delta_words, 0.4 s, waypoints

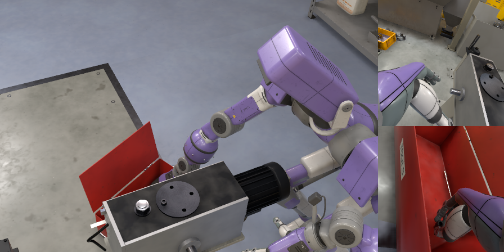R -3 1636 1231, 18 95 25, -97 21 -9, 7, tips 15 36 124, 24 59 125, 6 57 125, -10 43 56. L 223 1014 628, -38 67 64, 68 -27 68, 96, tips 15 12 123, 21 -106 124, 4 -106 125, -13 -107 122. Camera 1690, 3 71 70, 100 -4 0

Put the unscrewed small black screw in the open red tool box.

R right 0 tipaway 0 close 1t499499500r500500500 L tipaway 0
